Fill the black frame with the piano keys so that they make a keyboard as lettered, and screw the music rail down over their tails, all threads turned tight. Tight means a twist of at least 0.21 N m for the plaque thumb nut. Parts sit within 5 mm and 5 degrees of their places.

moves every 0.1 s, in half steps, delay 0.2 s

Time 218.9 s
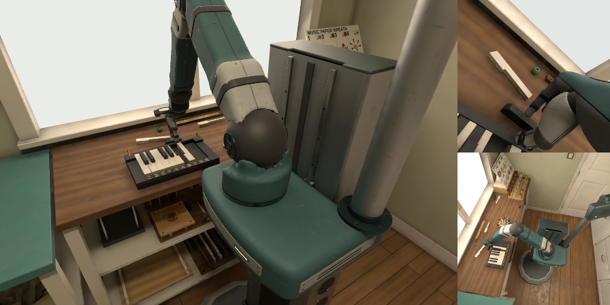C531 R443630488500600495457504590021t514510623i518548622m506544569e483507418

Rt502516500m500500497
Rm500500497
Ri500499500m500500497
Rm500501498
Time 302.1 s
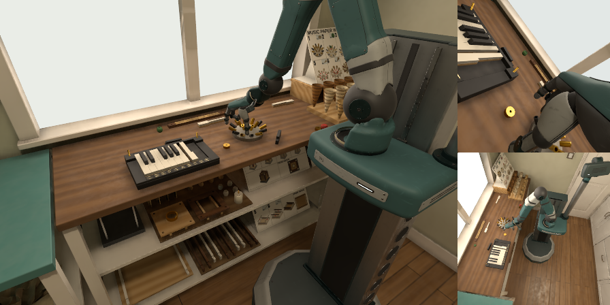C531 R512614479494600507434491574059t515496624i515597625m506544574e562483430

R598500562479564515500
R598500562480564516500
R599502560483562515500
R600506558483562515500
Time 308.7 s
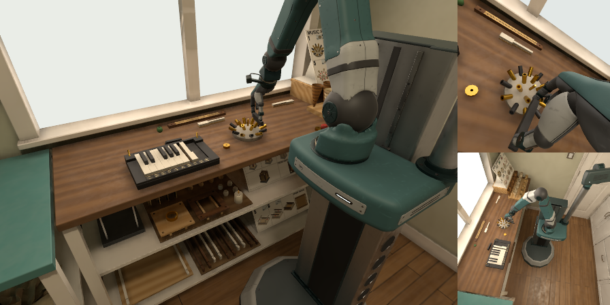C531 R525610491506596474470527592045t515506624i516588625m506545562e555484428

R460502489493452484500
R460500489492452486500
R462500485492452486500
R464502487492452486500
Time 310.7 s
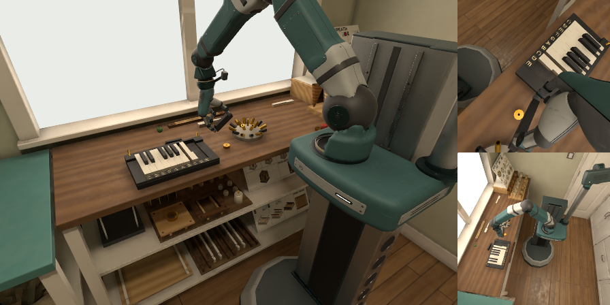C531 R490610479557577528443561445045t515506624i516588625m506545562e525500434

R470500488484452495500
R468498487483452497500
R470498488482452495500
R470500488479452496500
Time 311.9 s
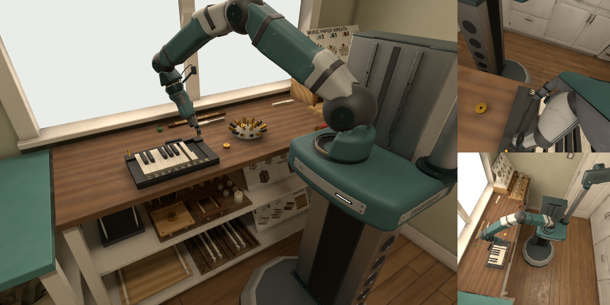C531 R468610472523591534536525410045t515506624i516588625m506545562e507519434

R490558496493486500500
R497538498497496501500
hold
R500500500
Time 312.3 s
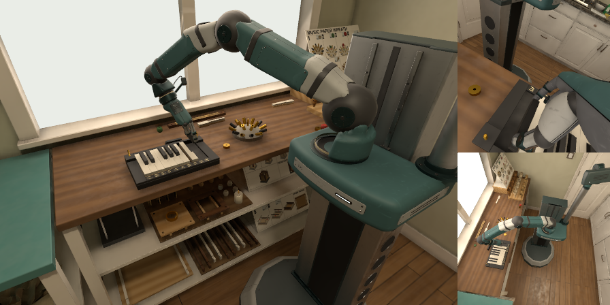C531 R464621470518594527551515415045t515506624i516588625m506545562e503528436

hold
R500504500
R501522503500502500500
R501540503503504499500
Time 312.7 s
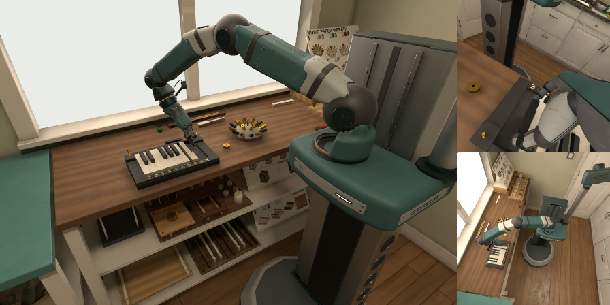C531 R464622470518594528551515415045t515506624i516588625m506545562e503528436

R500538504
R498524503
R501516503
R499512502
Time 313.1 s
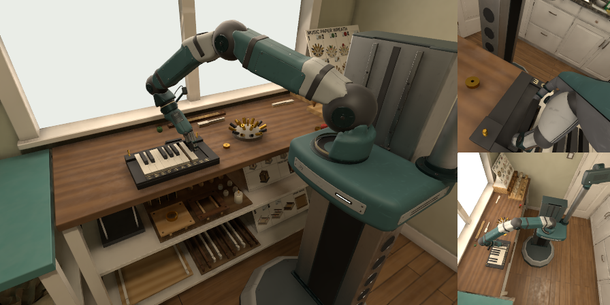C531 R463629471519594528549516415045t515507624i516588625m506545562e502533437

R498506503
Rt501506500i500493500
Rt500501500i500497500
R499500502500500500500t500498500i500500501
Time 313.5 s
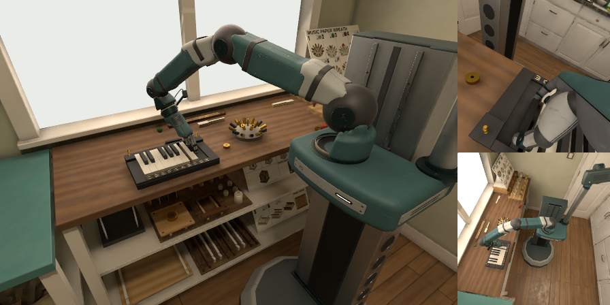C531 R463631471519594528550516415044t515508624i516590625m506545562e501534437

Rt500496500i500502500
Rt500494500i500503500
hold
Ri500502500
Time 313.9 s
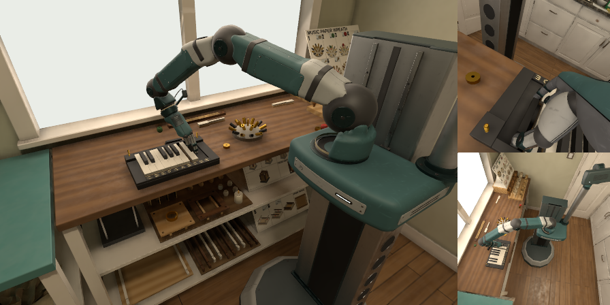C531 R463631471519594528550516415049t515505624i515593625m506545562e501534437

Rt500498500i500500501m500499502
R501498498i500499500m500499506
R500488500m500500507
R500476500t500499500m500500506
R500468500m500500506
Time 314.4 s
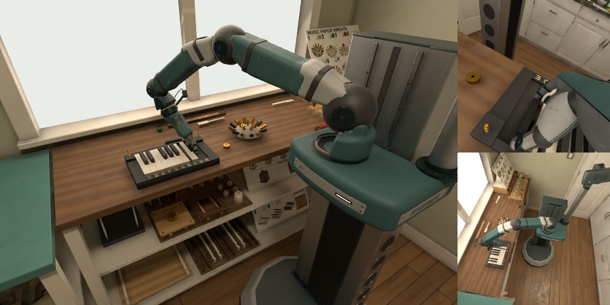C531 R463630471519594528549516415052t515501624i515593626m506544566e501534437

R500468500
R500480500m500500503
hold
Rm500500501
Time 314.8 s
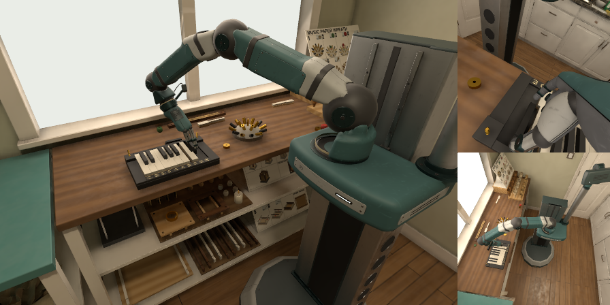C531 R463624471518594528550516415053t515500624i515593625m506544573e503530437

hold
R502496501502502501500t500506500i500493500
R503476511509512501500t500512500i500487500
R505460522518526502500t500512500i500487500
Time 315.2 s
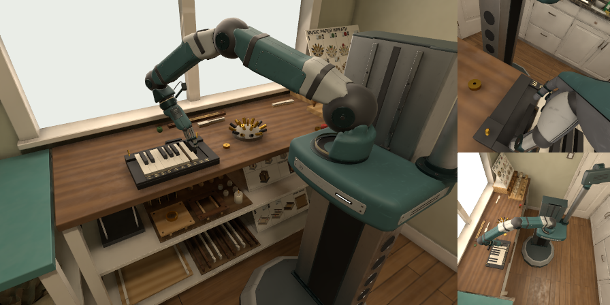C531 R463623472518594529549516414051t515501624i515592625m506544574e503530437

R506468535526540504500t500511500i500487500
R506486544532552506500t500510500i500488500
R508498548532558509500t500509500i500489500
R508502548531558510500t500509500i500496500
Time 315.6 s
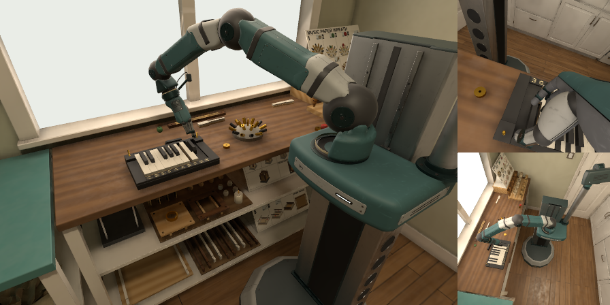C531 R465617479526589539522533408029t515515625i515575625m506544574e507524438

R508500548529558511500t500499500
R508500548527560510500t500503499i500495499m500500499
R507500549526560512500t500504500i500498500m500500501
R507500549523560512500t500504500i500498500m500500499
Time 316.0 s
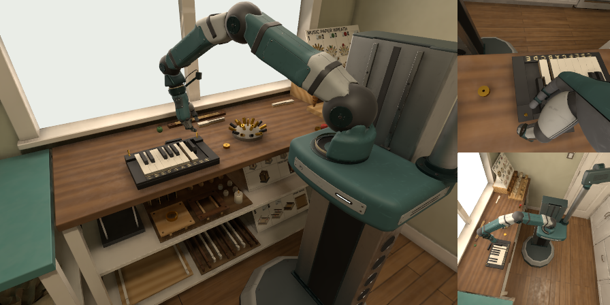C531 R467617490539582543479553418021t515520624i516570625m506544574e511521441

R507500549522560514500t500507499i500495499m500500498
R507500549521562516500t500501500i500499500m499500500
R509500550520562517500t500505499i500496499m500500499
R510498551519560519500t500499501i500503501m500500502
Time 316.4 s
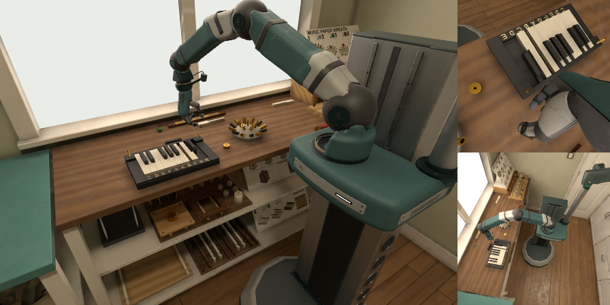C531 R469617500549579536441561447012t515527624i516565625m506543573e515519445

R510498551516560520500
R511498550515562521500i499503501
R510498549514560523500t500499500
R510498551513560525500
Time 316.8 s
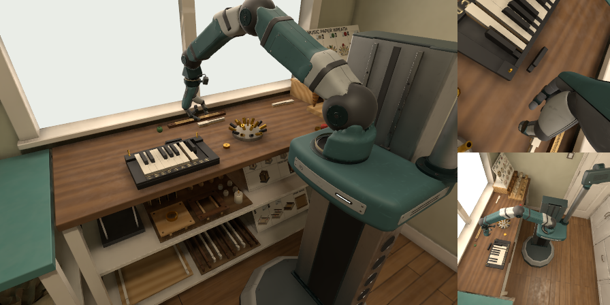C531 R471617511551583521417554489015t515526625i516568626m506543574e520517448

R513498551512560526500
R513498551511558528500
R513498551510558530500
R513498551509558531500
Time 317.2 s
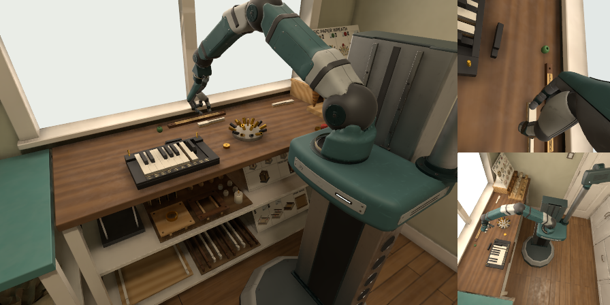C531 R473617522541591507413537533015t515526624i515569626m506543574e525515451

R516500550508556533500
R517502548506556535500
R518520547506554535500
R515538545506548535500
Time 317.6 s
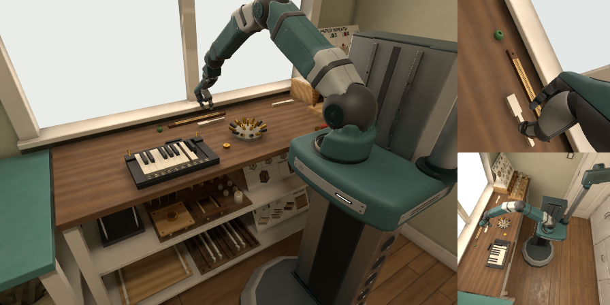C531 R475617532519598499430514570015t515526624i515569626m506543574e530515453

R510556530504530524500
R506560513503514511500
R502540504502504504500
R502514501
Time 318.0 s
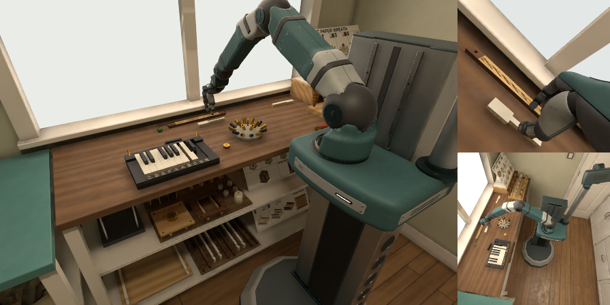C531 R477628539501600499448501585015t515526624i515569626m506543574e530520458

hold
hold
R501520498
R502540497
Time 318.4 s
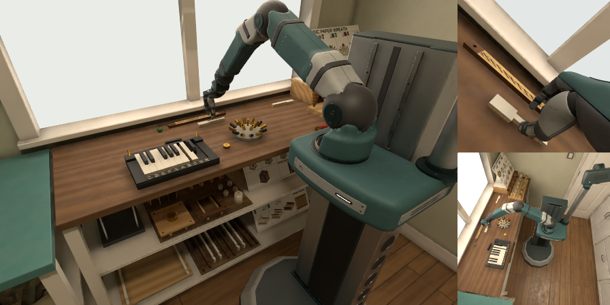C531 R477630539500600500448500585015t515526624i515569626m506543574e530521458

R501542498
R500530500
R500516500
hold
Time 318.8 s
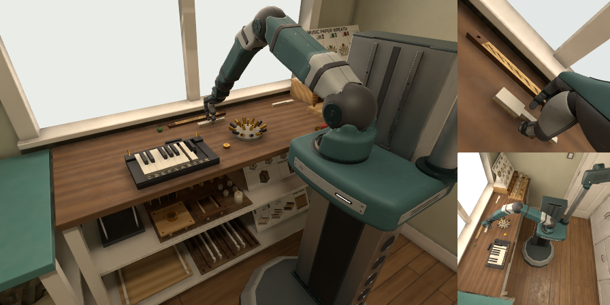C531 R477638539500600500448500585015t515526624i515569626m506543574e529526460

hold
Rt500505500i500494500
hold
Rt500505500i500493500
Rt500505500i501493500
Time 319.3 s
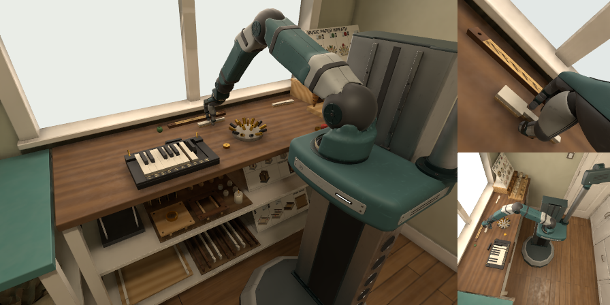C531 R477638539500600500448500585012t515527624i515566626m506543574e529527460

Rt500504500i501493500
Rt500504500i501493500
Rt500505500i501493500
Rt500505500
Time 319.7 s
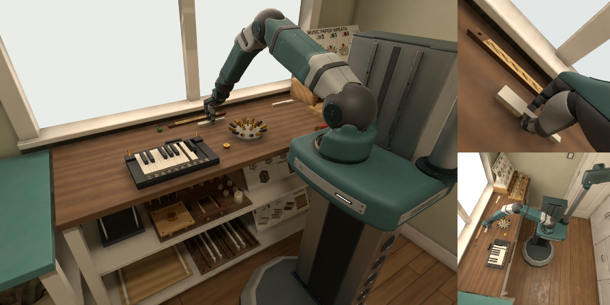C531 R477638539500600500448500585002t515533624i516558626m506543574e529527460

Rt500503499i501495498
Rt500507497i501491496m500500497
Rt501511496i502488495
Ri502489496m500500497
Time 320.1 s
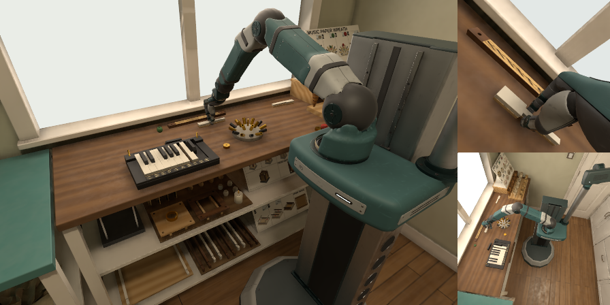C531 R477638539500600500448500585000t515534625i516555626m506543574e529527460

R500494500m500500497
R500474500m500500497
R499452497t501511497m500500497
R497428486
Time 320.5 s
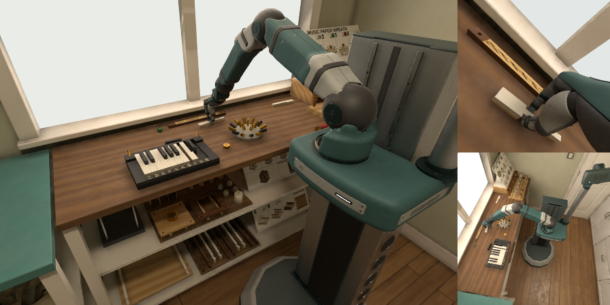C531 R477637539500600500448500585000t515535624i517555626m506544570e529525460

R490414470500496500500i501489496m500500497
R480422445500492500500
R471442423500490500500
R465462409500486500500t502511497m500500497
